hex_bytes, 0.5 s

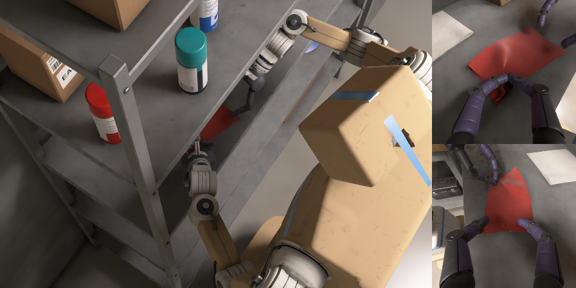R 32 1594 826, -59 65 -48, -63 0 78, 52, tips 0 -35 146, 0 34 147. L -59 1614 717, -12 64 76, 99 0 15, 0, tips 0 13 145, 0 1 143. Camera 2578, 0 91 40, 100 0 0

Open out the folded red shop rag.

76A80E8B88167FE7EF962800800800800800800800800800800800800FEF800800800800800800
